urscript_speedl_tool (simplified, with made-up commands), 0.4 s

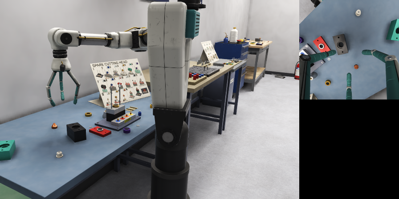R -387 372 1168, 1 100 0, -99 1 13, 91, tips 0 -53 200, 45 26 200, -45 26 200. Base. Camera 548, 1 29 96, 100 -3 0

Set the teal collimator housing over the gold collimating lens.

speedl(in_tool([0.172, 0.148, 0.073, 0.00, 0.00, -0.31]), a=5)
rq_move(122)
set_thumb([0.000, 0.000, 0.000])
set_index([0.000, 0.000, 0.000])
set_middle([0.000, 0.000, 0.000])
set_base([0.000, 0.000, 0.000])
